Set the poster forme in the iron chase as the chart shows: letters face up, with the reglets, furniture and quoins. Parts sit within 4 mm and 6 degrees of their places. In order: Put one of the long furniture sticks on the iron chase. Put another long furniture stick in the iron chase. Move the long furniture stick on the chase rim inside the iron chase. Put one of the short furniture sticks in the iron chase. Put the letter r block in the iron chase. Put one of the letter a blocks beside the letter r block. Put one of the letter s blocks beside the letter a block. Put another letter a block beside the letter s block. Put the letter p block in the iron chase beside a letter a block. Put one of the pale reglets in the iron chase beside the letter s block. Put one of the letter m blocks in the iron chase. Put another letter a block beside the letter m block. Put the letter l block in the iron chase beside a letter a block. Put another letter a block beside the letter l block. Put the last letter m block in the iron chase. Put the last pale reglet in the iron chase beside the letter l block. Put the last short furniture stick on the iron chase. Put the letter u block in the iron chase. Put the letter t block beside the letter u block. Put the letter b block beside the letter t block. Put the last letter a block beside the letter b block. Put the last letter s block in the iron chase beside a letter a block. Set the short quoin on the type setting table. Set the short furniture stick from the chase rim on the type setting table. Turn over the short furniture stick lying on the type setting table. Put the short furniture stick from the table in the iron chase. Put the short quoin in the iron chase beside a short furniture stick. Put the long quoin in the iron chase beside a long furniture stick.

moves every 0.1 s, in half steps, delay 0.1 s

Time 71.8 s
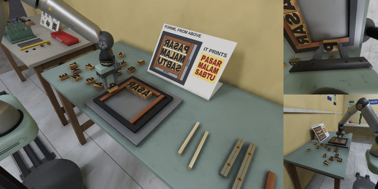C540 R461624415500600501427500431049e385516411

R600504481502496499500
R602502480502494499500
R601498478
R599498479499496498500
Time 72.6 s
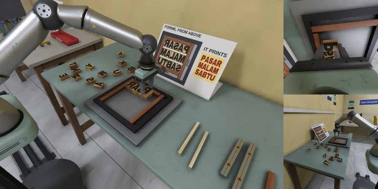C540 R504625407500600501432500426049e418540406

R519510499
hold
hold
hold
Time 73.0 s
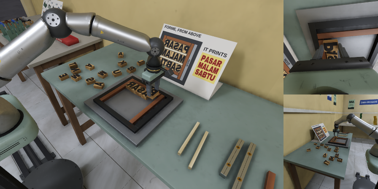C540 R509627406500600500433501426049e422545405

R498514501
R498528501
R497532503
R497528503
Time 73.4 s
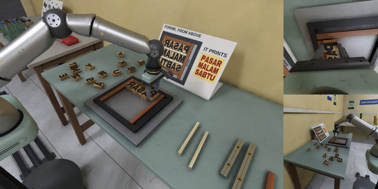C540 R509631406501600500433501426049e422546405

R497516503
R498506501500500500514
R498500501500500500504
hold
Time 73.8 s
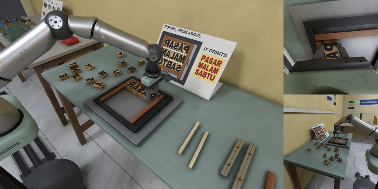C540 R508634407501600500433501426051e423547406

hold
R500496500
R500478500
R503464497502502499500
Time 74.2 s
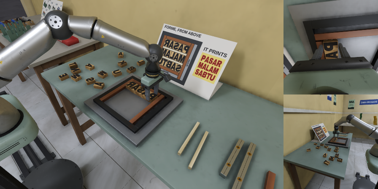C540 R508634407501600500433501426053e422547406

R519470477506518498500
R536484455510536494500e518506475
R548496433515550494500
R553500424519560492471
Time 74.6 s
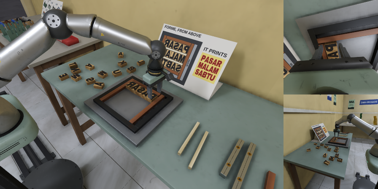C540 R512628402503600504423505436053e424545402

R557502416521566494500
R555500419524564495500
R555500419525562498500
R557500416526562500500
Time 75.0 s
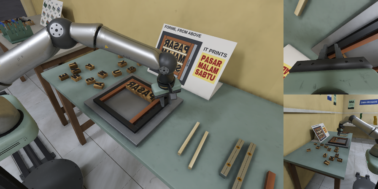C540 R525628384513598517403516481024e431549390

R558502416527562502500
R559504417529562503500
R556512425528556504500
R547518435526548505500
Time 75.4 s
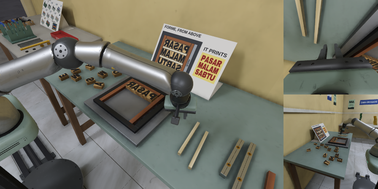C540 R538628366521593529406512532024e439560371

R533524454521538504500
R521524472516526502500
R509516490507512501500
R503506497502504499500
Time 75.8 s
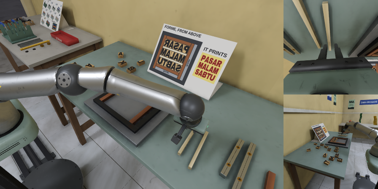C540 R546633355527589536420501559024e443573356

hold
hold
R499514498
R501526497498500501500
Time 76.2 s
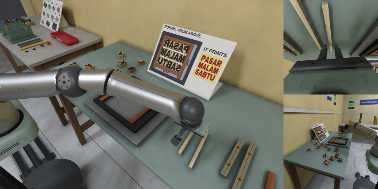C540 R546634355528589536421500561024e443573356

R502532499
R500530500
R500520500
R500510500500500500476
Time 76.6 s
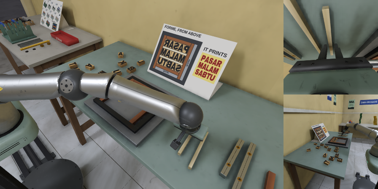C540 R546640354528589536421500561024e443576356

R499502498
hold
hold
R500496500
R500480500
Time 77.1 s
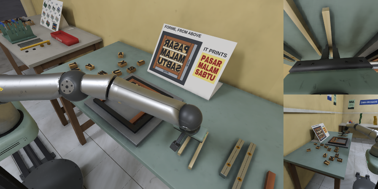C540 R546641354528589536421500561011e444577356

R498462501
R490444506500496500500
R480438519498490501500
R455442542492472501500e484428556
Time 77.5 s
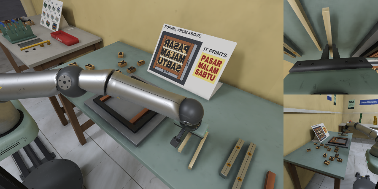C540 R546634355528589536420501560011e443571357

R430454566486452503500
R417472582487442505500
R412490586489438505500
R411500588492438506500
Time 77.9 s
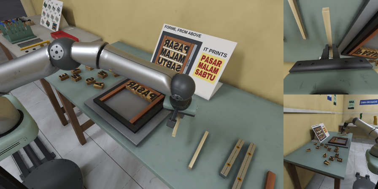C540 R532623368515592536405503532011e437555371

R411498588494438507500
R411498588499438507500e467462557
R410496591502436506500e466466555
R412500590504436505500
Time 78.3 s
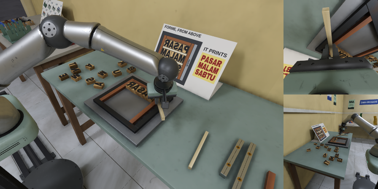C540 R512623387495594534401501485011e430544385

R416504584507440506500
R423510575509444507500
R430516566509450507500
R451522548509462505500
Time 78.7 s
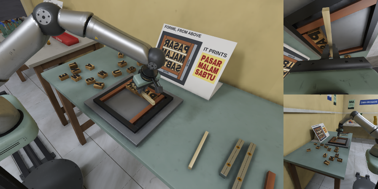C540 R493624405476592533418499442011e423538393

R471526529508474503500
R487520512505486502500
hold
R500500500
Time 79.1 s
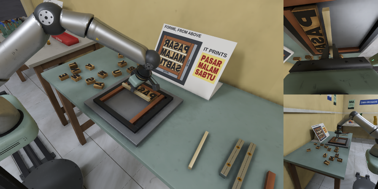C540 R485629413467589531432501426011e422539396

hold
R500502500
R499512498496500495500
R498520496491500493500
R496516500493500494500
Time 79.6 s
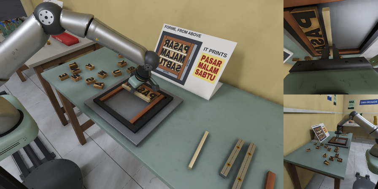C540 R485631412469590529433501426011e422539396

R494510502
R498508501503500503500
R500510500505500507500
R502516499505500507500
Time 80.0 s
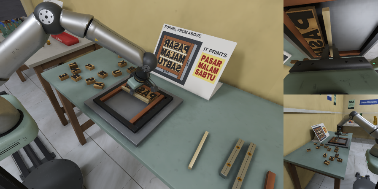C540 R484633412469590529433500426011e422539398

R502518499
R502514499503500501500
R502506499502500499514
R502502499500502500505
